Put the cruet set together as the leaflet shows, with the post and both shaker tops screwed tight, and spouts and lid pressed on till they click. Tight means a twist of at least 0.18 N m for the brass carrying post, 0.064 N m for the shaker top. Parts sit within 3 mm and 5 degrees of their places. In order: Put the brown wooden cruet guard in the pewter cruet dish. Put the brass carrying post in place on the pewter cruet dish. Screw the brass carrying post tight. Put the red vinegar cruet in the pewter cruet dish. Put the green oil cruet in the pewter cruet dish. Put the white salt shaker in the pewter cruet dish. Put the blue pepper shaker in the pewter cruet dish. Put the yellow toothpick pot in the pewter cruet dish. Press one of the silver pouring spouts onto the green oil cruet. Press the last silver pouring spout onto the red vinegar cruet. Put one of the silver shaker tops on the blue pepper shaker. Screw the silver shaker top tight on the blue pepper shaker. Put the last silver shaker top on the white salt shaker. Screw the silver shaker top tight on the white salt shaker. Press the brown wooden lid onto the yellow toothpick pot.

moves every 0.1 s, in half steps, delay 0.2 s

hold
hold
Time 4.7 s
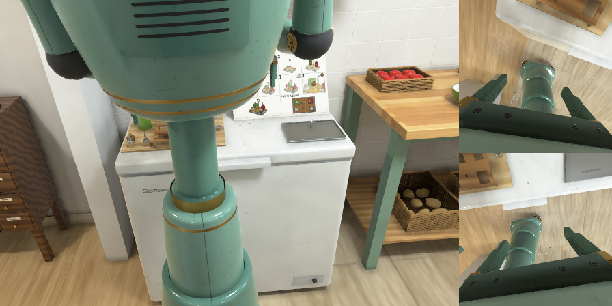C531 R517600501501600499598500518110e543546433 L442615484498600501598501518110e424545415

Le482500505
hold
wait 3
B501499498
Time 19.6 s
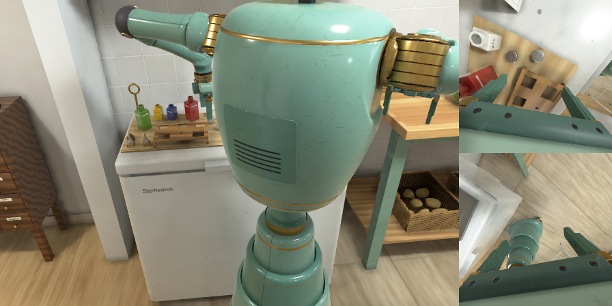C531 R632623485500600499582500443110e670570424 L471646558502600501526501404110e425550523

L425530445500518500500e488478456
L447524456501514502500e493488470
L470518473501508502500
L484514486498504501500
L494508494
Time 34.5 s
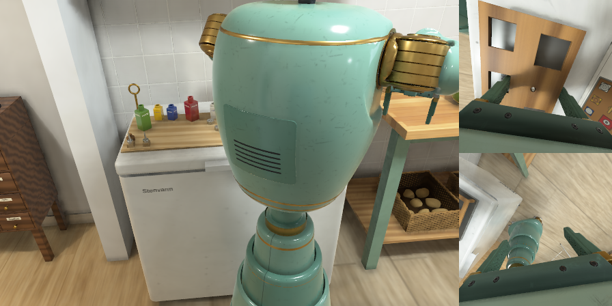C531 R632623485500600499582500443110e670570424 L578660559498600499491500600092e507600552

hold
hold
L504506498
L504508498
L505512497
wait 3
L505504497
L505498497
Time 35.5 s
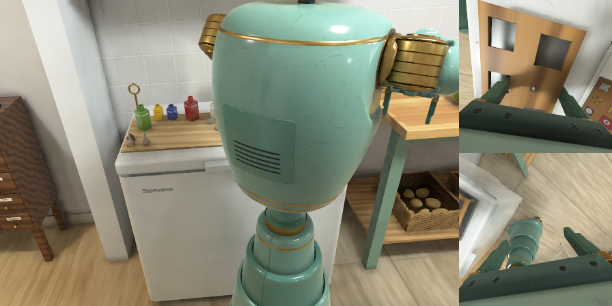C531 R631623485500600499582499443110e670571424 L578660559498600499491500600092e508600551

L506498499
hold
hold
hold
hold
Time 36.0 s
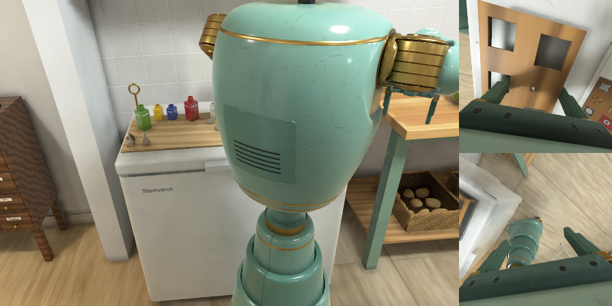C531 R632623485500600499582499443110e670571424 L578660559498600499491500600092e507600552

hold
L505500497
hold
L507500496
L507502496
L508502498
L508504498
hold
L506506499
L506508499
L506510499
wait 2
L506502499
L506496499
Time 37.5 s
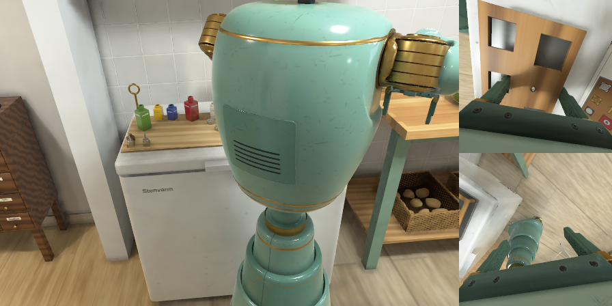C531 R631623485500600499582499443110e670571424 L578660559498600499491501600092e508600552

L509496500
hold
hold
L509498500
hold
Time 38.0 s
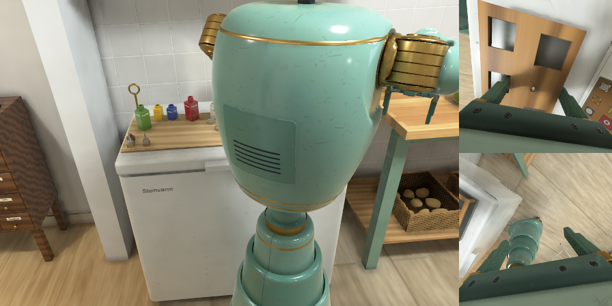C531 R632623485500600499582499443110e670571424 L578660559497600499491500600092e508600552

L506498499
L507500496
hold
L509502495
L510502497
hold
L511504499
hold
L508504498
L508508498
L508510498
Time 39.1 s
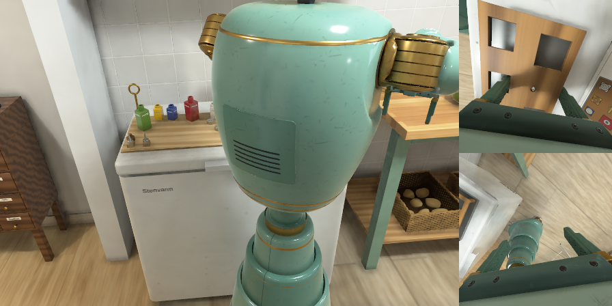C531 R631623485500600499582499443110e670571424 L578660559497600499491500600092e508600552

hold
hold
L508504498
L508498498
L506496499
L504496500
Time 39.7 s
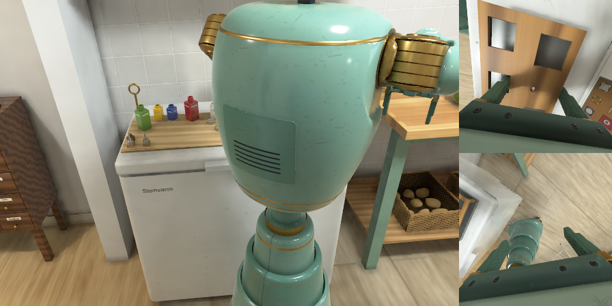C531 R632623485500600499582499443110e670571424 L578660559497600499491500600092e508600552

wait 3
L504494500
L504490498
L502490499499498498500
L499494498
L499498498
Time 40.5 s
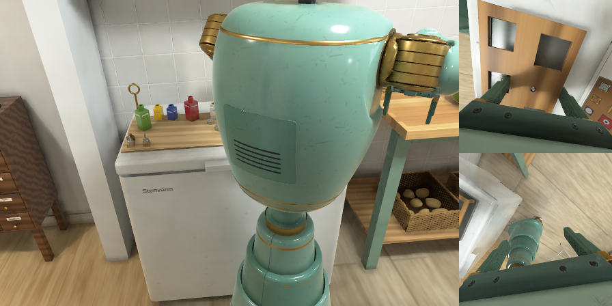C531 R632623486500600499582500443110e670570424 L578660559498600499491501600092e507600552

hold
hold
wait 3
L497498499
hold
hold
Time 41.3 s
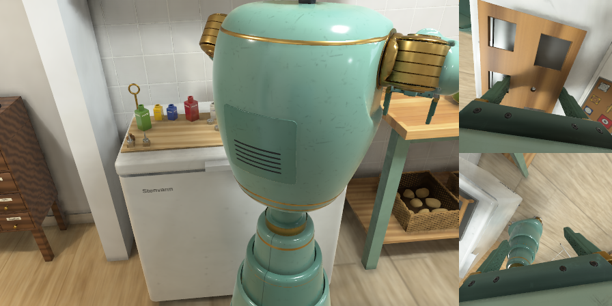C531 R632623485500600499582500443110e670571424 L578659559498600499490501600092e507600552

hold
L499502498
L497504499
hold
L498502501
L499502498
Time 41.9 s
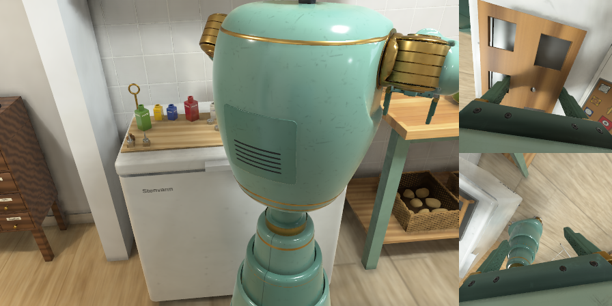C531 R632623485500600499582500443110e670571424 L578660559498600499490501600092e506600552

L500502496
L501502497
L502502499
L499502498
hold
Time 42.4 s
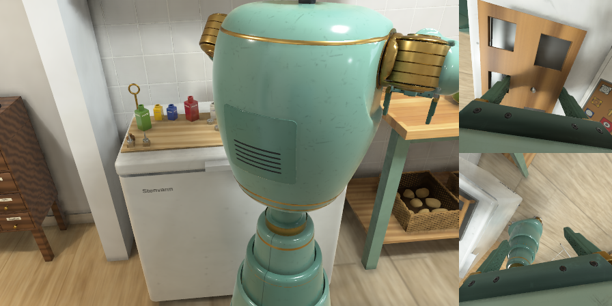C531 R632623486500600499582500443110e670571424 L578661559498600499490501599092e506600552

L497502499
L498504501
hold
hold
L499500498500500500500
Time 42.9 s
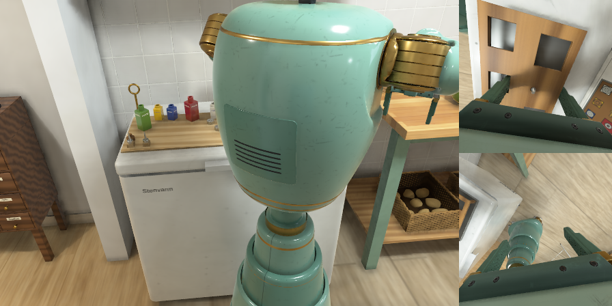C531 R632623485500600499582500443110e670571424 L578661559498600499490501600092e506601551

hold
L499500498500500500514
L499500498500500500512
hold
hold
hold
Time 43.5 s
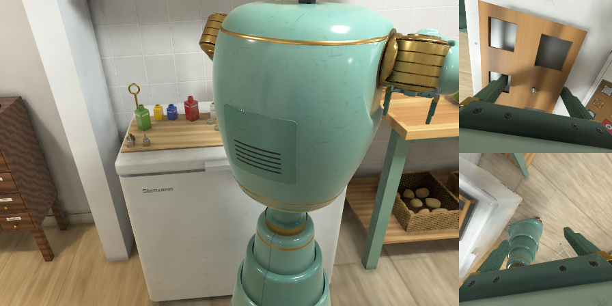C531 R632623485500600499582500443110e670571424 L578662558499600499491501600104e506601551

hold
L500492500
L501482502
L496466505500496500500
L488450511500490500460
L469442528500476500460
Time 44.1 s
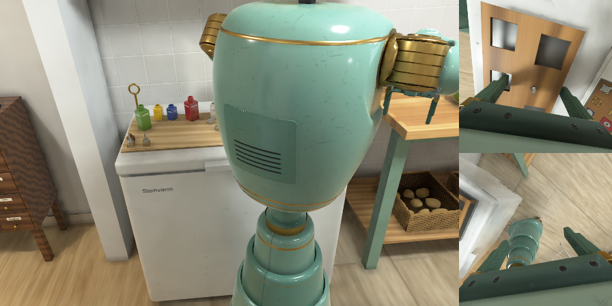C531 R632623485500600499582500443110e670571424 L578659559499600499490501600104e505599553

L451444544498462501460
L430444555498450501466
L415444561498442501500
L407442559500438500500
L403442556501438502500
